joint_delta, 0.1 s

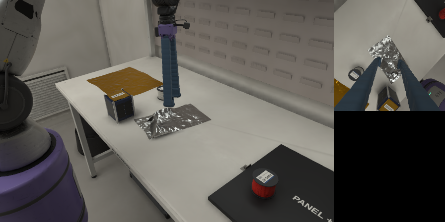R joints -10 32 109 -8 45 69, 634 68 109, -7 -11 -99, -79 -60 13, 89. Torso joints 194. Camera 64 -709 626, 48 70 -52, 80 -60 -6

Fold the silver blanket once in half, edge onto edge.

R538496515527471626507
